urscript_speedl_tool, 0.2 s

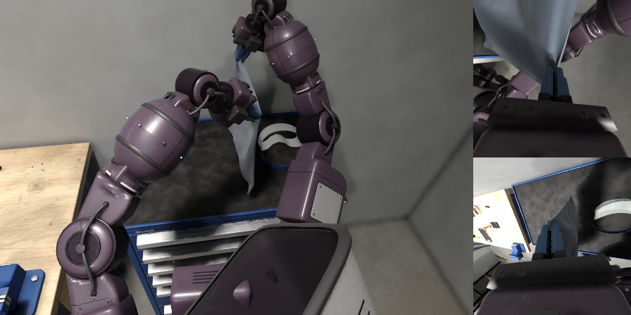R 23 460 863, -39 90 19, 92 36 17, 4. L 50 467 600, 68 63 38, 64 -76 11, 4. Camera 805, 2 72 69, 100 -3 0

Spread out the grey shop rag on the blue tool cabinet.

speedl(in_tool([0.000, 0.000, 0.000, 0.00, 0.00, 0.00]), a=5) # right
rq_move(255) # right
speedl(in_tool([0.000, 0.000, 0.000, 0.00, 0.00, 0.00]), a=5) # left
rq_move(255) # left
